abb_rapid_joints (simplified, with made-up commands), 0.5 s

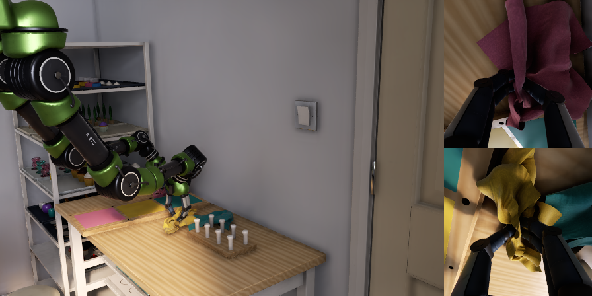R joints -18 28 68 40 -102 85, 574 13 800, 0 0 -100, 49 -87 0, 0, tips 0 -10 147, 12 6 147, -12 8 147. L joints 18 29 66 -149 68 -53, 677 354 798, 0 0 -100, 86 -50 0, 0, tips 0 7 145, 12 -4 146, -12 -4 146. Torso joints 600. Base. Camera -204 -1303 1383, 59 78 -21, 80 -60 -3
T_ROB_R: MoveAbsJ [-18.1,28.0,67.6,40.1,-101.6,84.9], v10, fine, tool0;
T_ROB_R: g_MoveTo 0.0;
T_ROB_R: Set_thumb [0.0,-10.0,146.7];
T_ROB_R: Set_index [11.5,6.2,147.4];
T_ROB_R: Set_middle [-11.5,7.5,147.5];
T_ROB_L: MoveAbsJ [17.6,29.0,65.8,-148.9,68.4,-52.7], v10, fine, tool0;
T_ROB_L: g_MoveTo 0.0;
T_ROB_L: Set_thumb [0.0,6.6,144.9];
T_ROB_L: Set_index [11.5,-4.3,145.9];
T_ROB_L: Set_middle [-11.5,-3.8,146.1];
Set_torso [600.2];
Set_base [0.0,0.0,0.0];

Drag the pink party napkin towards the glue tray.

T_ROB_R: MoveAbsJ [-18.2,28.7,66.5,40.0,-101.2,84.7], v10, fine, tool0;
T_ROB_R: Set_thumb [0.0,27.2,122.2];
T_ROB_R: Set_index [11.5,-22.4,130.9];
T_ROB_R: Set_middle [-11.5,-21.3,130.8];
T_ROB_L: MoveAbsJ [18.5,29.5,65.0,-148.5,68.6,-53.6], v20, fine, tool0;
T_ROB_L: Set_thumb [0.0,-25.4,123.0];
T_ROB_L: Set_index [11.5,20.7,130.8];
T_ROB_L: Set_middle [-11.5,21.9,130.7];
